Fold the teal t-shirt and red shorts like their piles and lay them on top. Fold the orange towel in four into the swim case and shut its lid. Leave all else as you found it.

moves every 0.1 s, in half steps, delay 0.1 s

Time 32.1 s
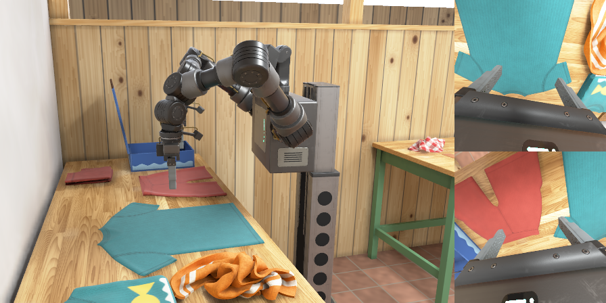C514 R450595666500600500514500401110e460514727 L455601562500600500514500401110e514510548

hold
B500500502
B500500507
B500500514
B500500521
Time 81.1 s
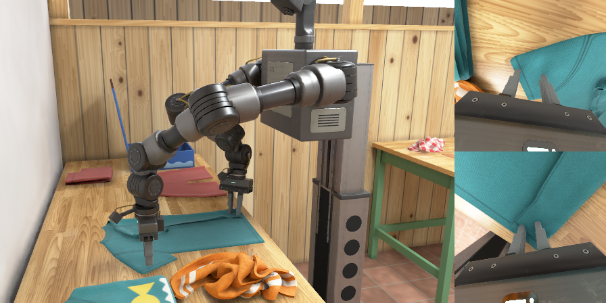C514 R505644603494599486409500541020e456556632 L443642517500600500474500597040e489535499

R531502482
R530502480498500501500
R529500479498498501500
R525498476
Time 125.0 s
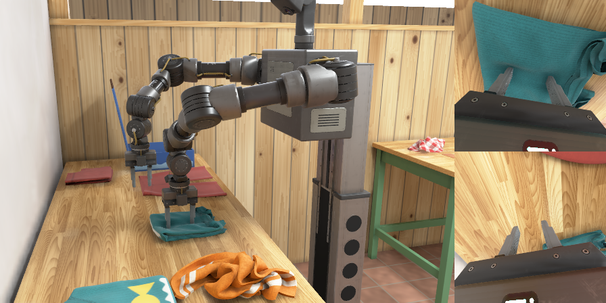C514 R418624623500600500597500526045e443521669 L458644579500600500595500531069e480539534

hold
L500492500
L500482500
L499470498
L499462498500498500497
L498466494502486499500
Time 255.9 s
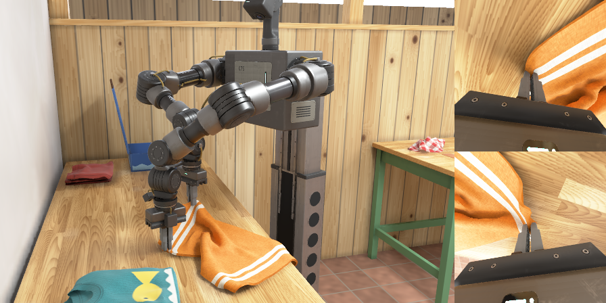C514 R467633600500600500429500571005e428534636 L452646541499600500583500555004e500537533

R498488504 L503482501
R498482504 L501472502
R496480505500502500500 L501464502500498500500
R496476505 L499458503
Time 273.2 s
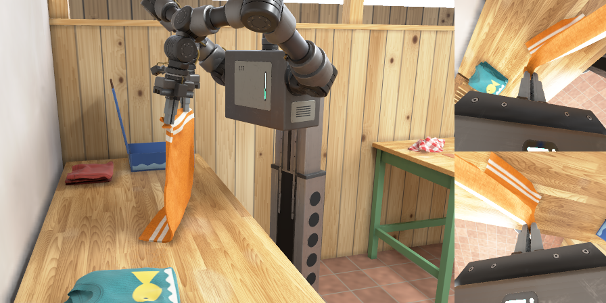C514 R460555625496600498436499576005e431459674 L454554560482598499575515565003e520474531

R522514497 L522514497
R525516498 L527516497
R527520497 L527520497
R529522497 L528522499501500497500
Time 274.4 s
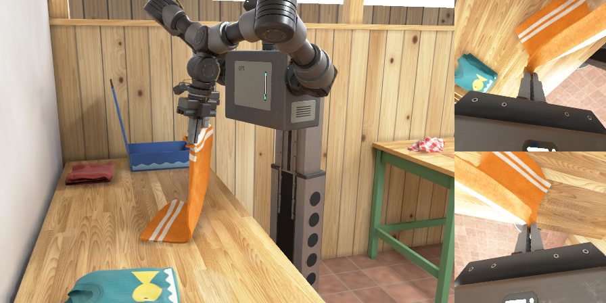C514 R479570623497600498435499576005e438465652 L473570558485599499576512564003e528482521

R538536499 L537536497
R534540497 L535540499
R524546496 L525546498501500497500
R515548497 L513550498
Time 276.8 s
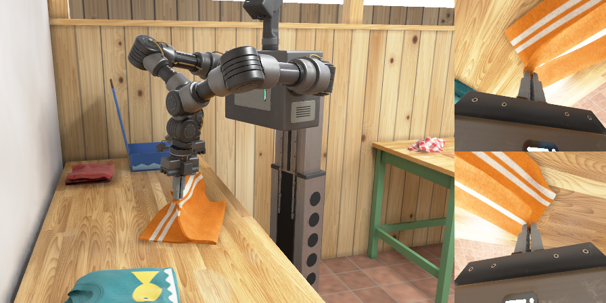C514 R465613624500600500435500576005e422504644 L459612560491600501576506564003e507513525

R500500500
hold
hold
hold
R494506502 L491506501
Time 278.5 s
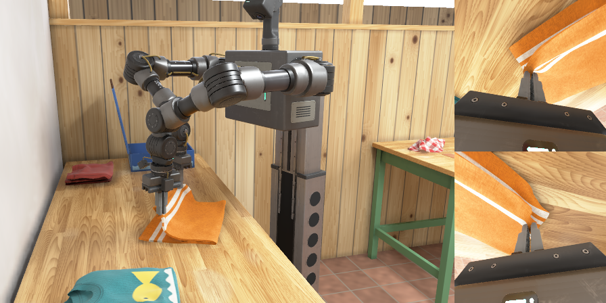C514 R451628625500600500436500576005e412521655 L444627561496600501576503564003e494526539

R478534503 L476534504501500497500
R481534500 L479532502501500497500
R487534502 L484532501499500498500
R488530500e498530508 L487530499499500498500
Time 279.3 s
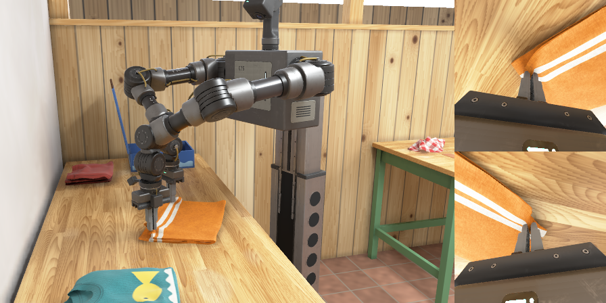C514 R445641626500600500435500576005e411534661 L437640561499600500576501564003e488537550

hold
hold
hold
hold
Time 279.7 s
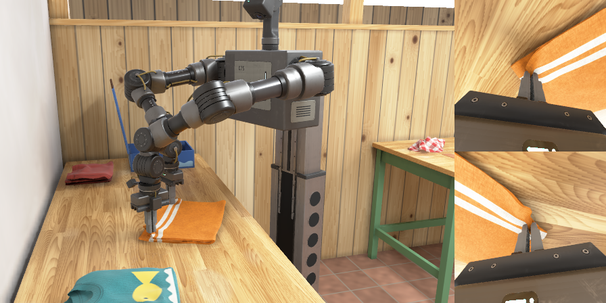C514 R445642626500600500436500576005e410535661 L437641561499600500576501564003e488537551

R500498500 L498494501
L498488501
R500498500 L500484500
R500498500500500500514 L502484499500500500515
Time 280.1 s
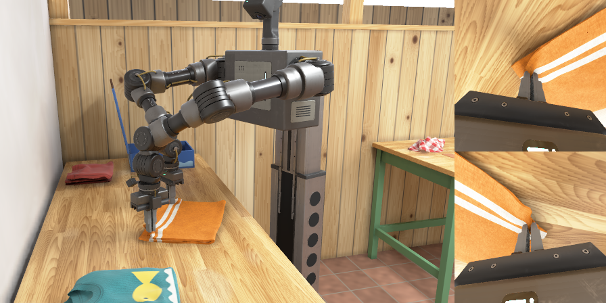C514 R445642626500600500436500576005e410535661 L437640562499600500576501564003e488536550

R498498504500500500505 L498488497500500500506
R494498506500500500518 L494494494501500497519
R492498510 L491496494
R492496510500500500527 L491496494500500500519
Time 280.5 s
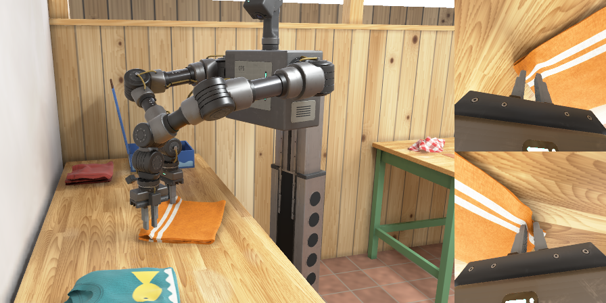C514 R444641626500600500436500576010e410534662 L436638561499600500576500564018e488535550

R492496510 L490494492
R492496510500500500519 L491494489500500500515
R492498510 L492494491
R493496507 L492494496
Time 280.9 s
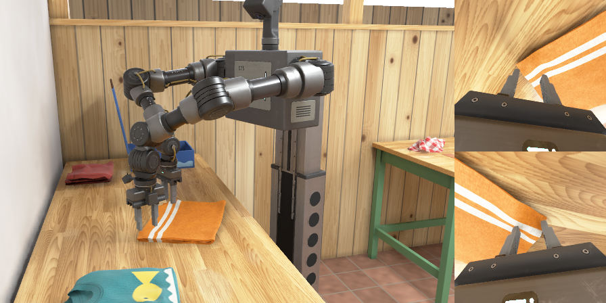C514 R442641629500600500436500576046e408534665 L434636559500600500576500565046e487534552

R496486505 L495490496
R501474502 L499482498
R502464499 L502476499
R502458499 L502472499
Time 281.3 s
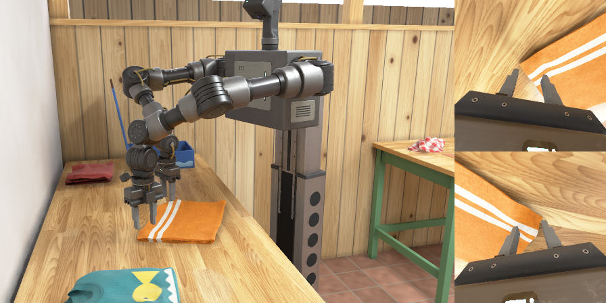C514 R441637630500600500436501576046e408530666 L433634558500600500577500564046e487532552

R500460500 L501474502
R500468500 L498478501
R498482501 L500486500
hold
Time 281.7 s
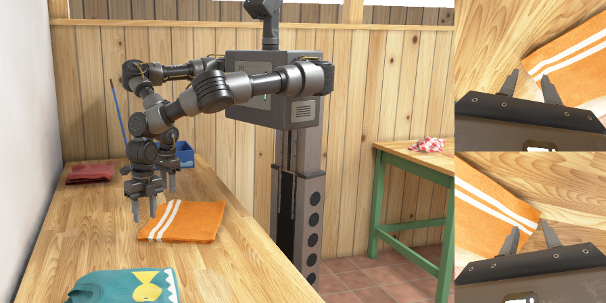C514 R442630630500600500436500576046e407525666 L433629558500600500576500564046e487529551

hold
R502500499
hold
R499498498500502500500 L507498500500496500500
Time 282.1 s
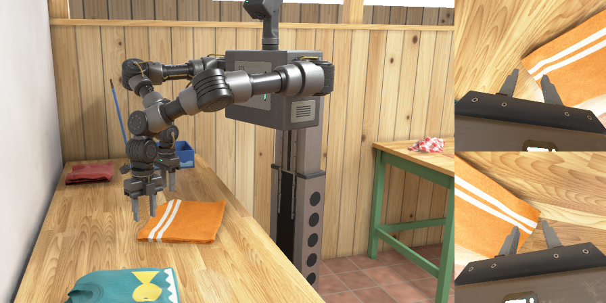C514 R441629630500600500436500576046e407525666 L433628558500600500576500564046e487529550

R495496492500508500500 L518496498500492500500
R492494484499512498504 L529494493500488500500
R492494481501514497500 L536492493500486500500
R492494477501514497500 L542492494500486500505
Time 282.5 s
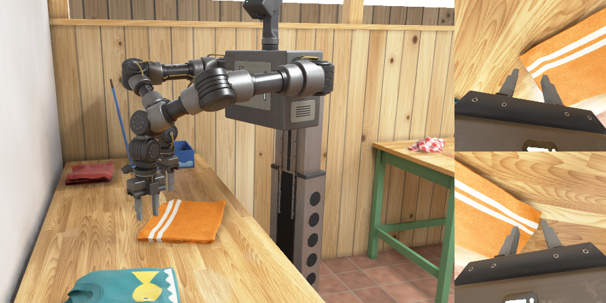C514 R440629627501600499440501580046e407524666 L438628557500600500572500569046e491527544

R492492474499514498500 L546490496500486500500
R491494472499516498500 L552490499500484500503
R491494468501516497500 L557490503500484500500
R492496467501516497500 L559494506502484499500
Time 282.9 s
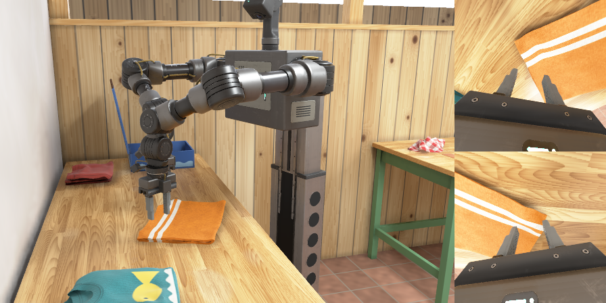C514 R438627622503600499450502586050e408524664 L447626557499600500564501577051e497525535

R495498463501516497500 L560496511502484499500
R496502462501516497505e511502473 L560500518500484500500
R498504461501516497500e514504470 L561502527500484500500
R500504460499516498503 L559502535502484499504
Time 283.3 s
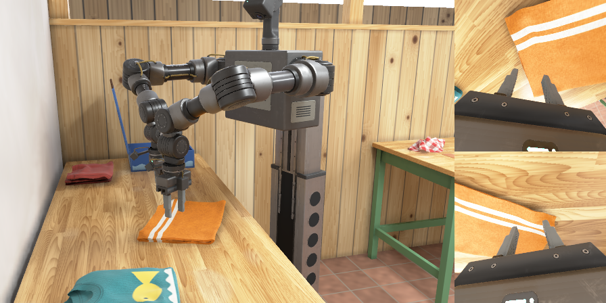C514 R437627615505600500459502591050e410524661 L458625559499600500556501583049e502525529

R502504460499516498500 L555502540502484499500
R502508460501516497500 L552506547499484498505e502508499
R504510462501516497500 L547506550499484498500e493508507
R504514462501516497503 L545508554500484500500e489514512
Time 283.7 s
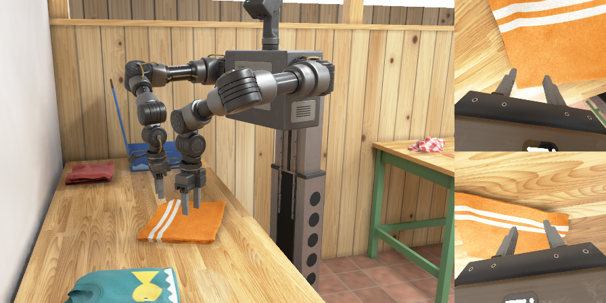C514 R438629606507600499471503596053e414527654 L471626569499600500544501590054e504527527

R507516464502516499500 L542508554502484499500e489516512
R508518468502516499504 L537512552502484499500e483516518
R509524473501516497500 L532516553500484500505e479526526
R505528478501516497500 L525522553500484500503e477530530
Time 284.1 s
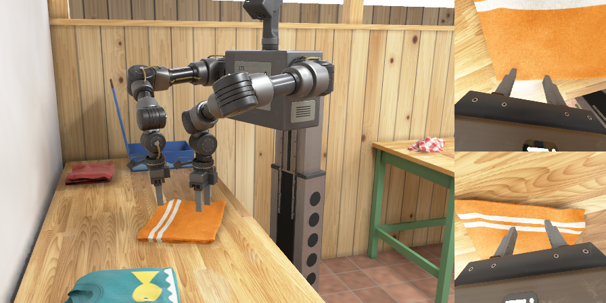C514 R439632599508600500481502598057e417530649 L479628578499600500535500594054e502530530

R503532483501516497500 L519526550500484500500
R501532490501516497500 L513532542500484500500
R501530494499516498500 L509538532500484500500
R501528494500516500506 L504542521500486500500
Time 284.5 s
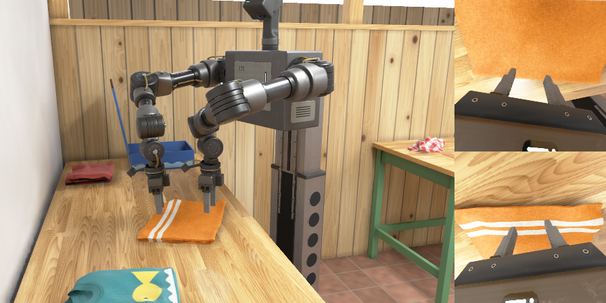C514 R439639595511599499494501600057e420538646 L483634589499600500522500598057e497539537

R501526497502514499500 L502542513502486499500
R499524498502514499500 L500540507500486500500
R499520498501514497497 L501536502500486500500
R500514500501510497500 L501526502500490500506
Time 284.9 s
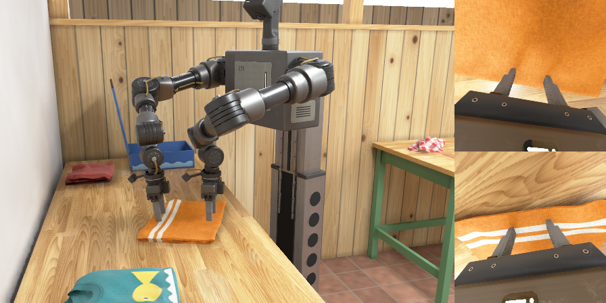C514 R439644595511599499505501600063e421543646 L484643592500600500512500599057e497546539

hold
hold
L499502498500500500497
hold
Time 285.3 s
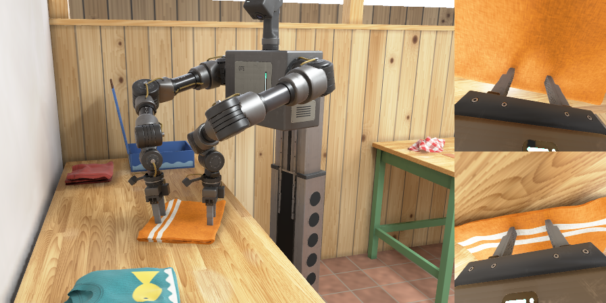C514 R439645595512599499508500600060e421543646 L484645592499600500509500600063e498547540

hold
hold
hold
hold
R500504500500500500492 L502502499500500500492
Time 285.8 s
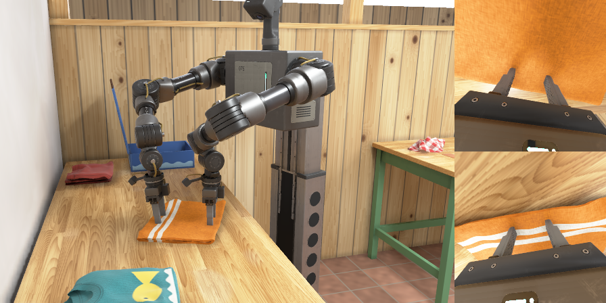C514 R439645595512599499508500600060e421543646 L484645592500600500508500600060e498547540

hold
hold
R499504503
R499504503500500500492 L500502500500500500492
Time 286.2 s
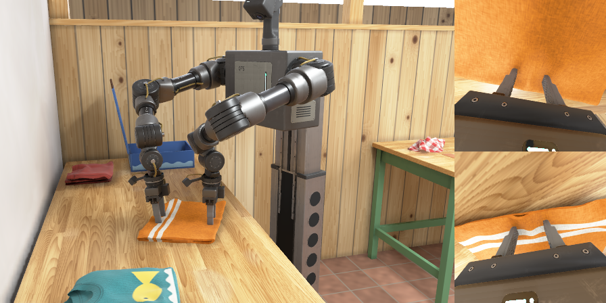C514 R439645594512599498508501600053e421543646 L484645592499600500508500600052e498547539

hold
hold
hold
R500504500502500499492 L500502500502500499493
hold
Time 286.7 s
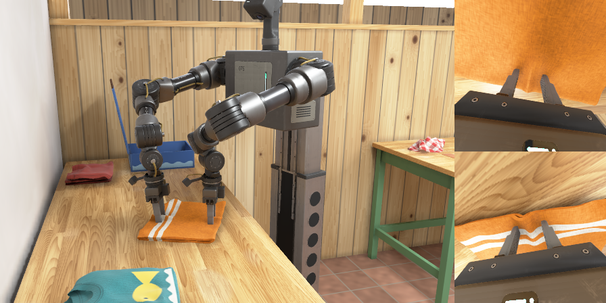C514 R439645595512599498508501600040e421543646 L484645592499600500508500600039e498547539

R500506500500500500500 L499504498
hold
R499504503500500500492 L499502498500500500492
hold
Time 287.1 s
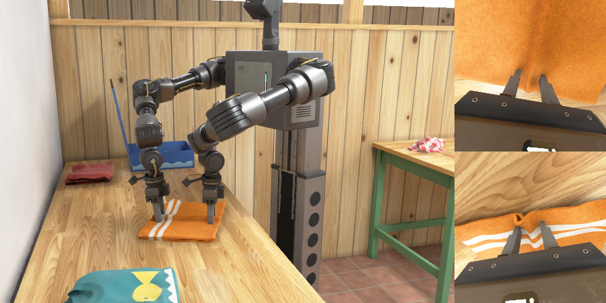C514 R440645595512599498509500600032e421543646 L484645592499600501508499600032e498547539

R498506501 L501504497
hold
R498506501500500500492 L500504500499502498492
hold
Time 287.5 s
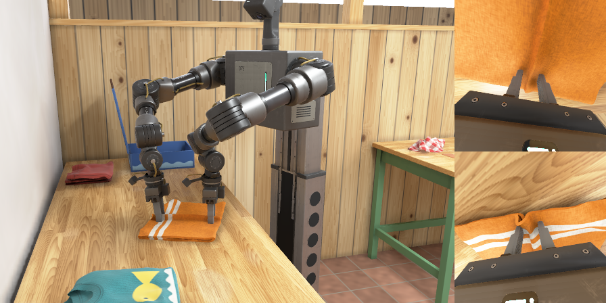C514 R440645595512599498509500600026e421543646 L484645592499600501508499600025e498548539

hold
L501504497500500500500
R500506500500498500490 L501504497500500500490
hold
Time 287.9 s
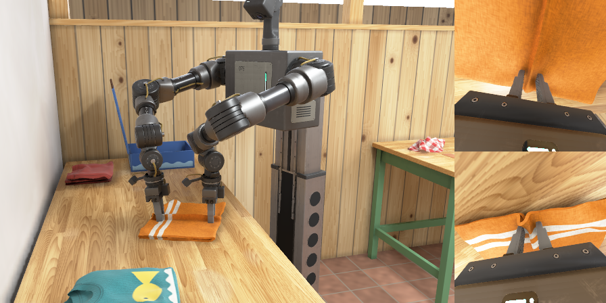C514 R440645595512599498509501600020e421543646 L484645592500600500508500600020e498547539

R498506501
L502504499
R498506501502500499491 L502504499500500500491
hold
